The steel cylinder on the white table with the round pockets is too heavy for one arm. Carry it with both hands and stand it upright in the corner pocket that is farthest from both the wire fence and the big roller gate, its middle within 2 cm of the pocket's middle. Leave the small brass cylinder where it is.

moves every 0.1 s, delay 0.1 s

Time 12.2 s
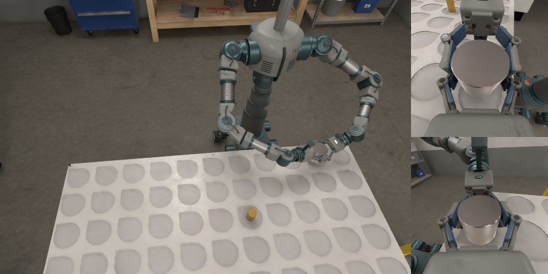C555 R647766417593517533533501406077e529742440 L644775416415543470467500594077e722733505

R481477486e493488494 L480477485e492498479
R487485492e498495497 L486485492e493501485
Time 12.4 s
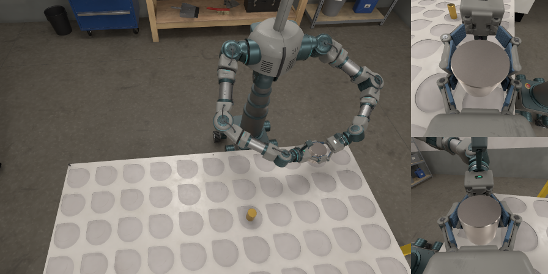C555 R642761413593517532533500406077e525738438 L639770412415543470467500594077e720731500

R495490498e502499499 L493490498499500502500e496502493
Re505500500
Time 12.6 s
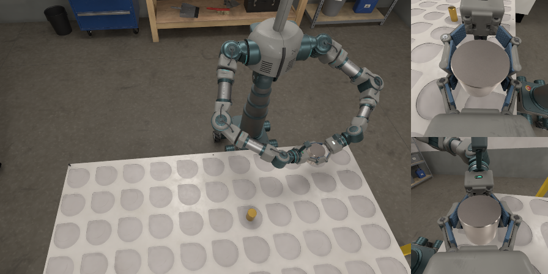C555 R640759411593517533533501406077e522736437 L637769410415543470467500594077e719730497

hold
hold
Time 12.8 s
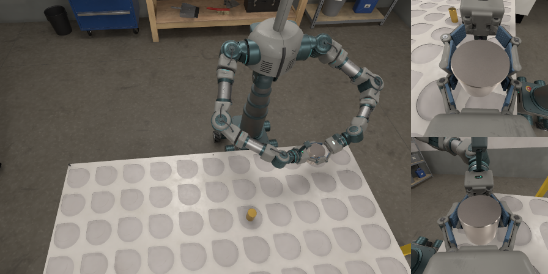C555 R640759411593517533533500406077e523736437 L637769410415543470467500594077e719730497

B500499500
B500496499
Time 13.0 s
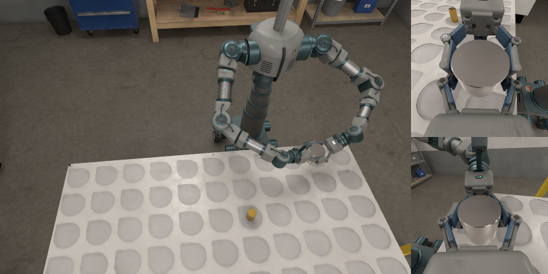C555 R640759411593517533533500406077e523736437 L637769410415543470467500594077e719730497

R499493502 B500491498
B500485497
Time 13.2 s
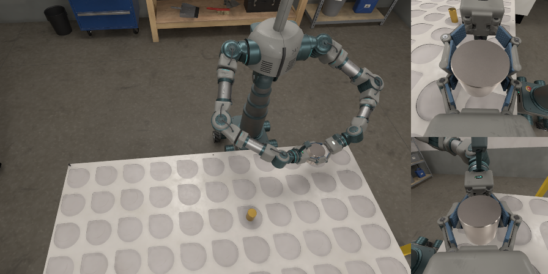C555 R640759411593517532533500406077e522736437 L636769410415542470467500594077e719730497

B501480496
B501475495
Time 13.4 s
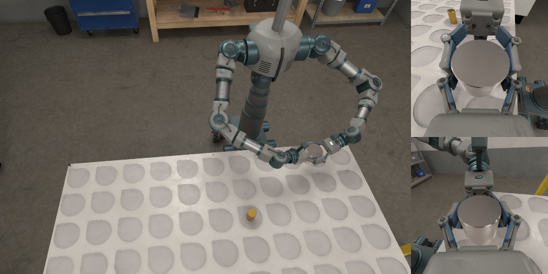C555 R634759410593517532532500405077e516736437 L631769409414542471467500595077e713730495

B501471494
B501467493
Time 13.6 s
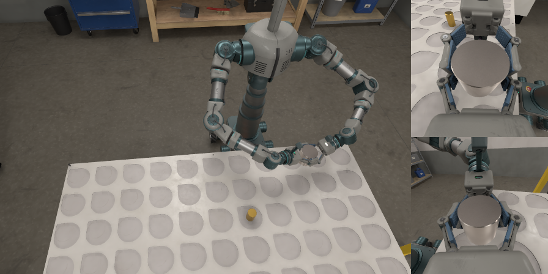C555 R629759409593517531532500405077e512736437 L625769407414542471468500595077e710730494

B501462492
B501458491
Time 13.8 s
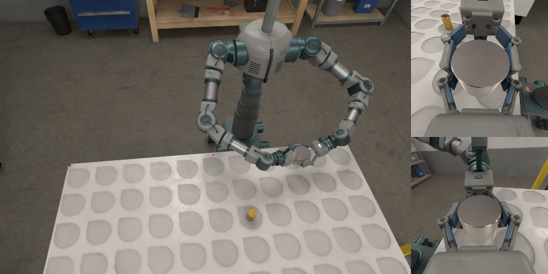C555 R620759407594517530531500405077e504736436 L616769406414542472469500595077e703730491

B501454491
B501450490
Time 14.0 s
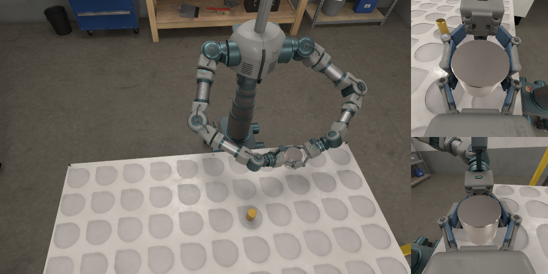C555 R609759405594517529529500404077e494736436 L605769404413542473470500596077e693730488

B501445488
B501442488
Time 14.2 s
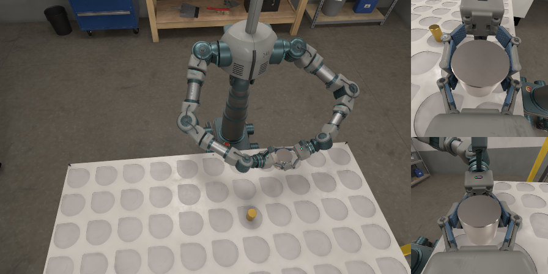C555 R596759402595517527528500404077e482736435 L592769401413542475472500596077e682730484

B501439487
B502436486
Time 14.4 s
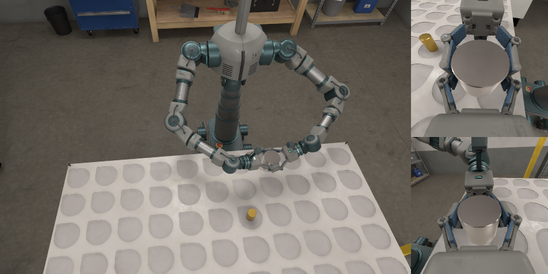C555 R581759400595517526526500403077e468736435 L577769399413542476474500596077e669730480

B502434486
B501431486
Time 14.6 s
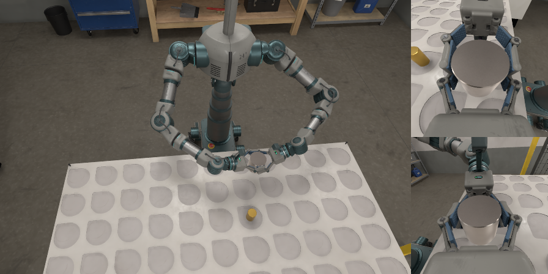C555 R559759397596517523523500403077e445736435 L556768396412542479476500597077e647730474

B501429485
B502428485
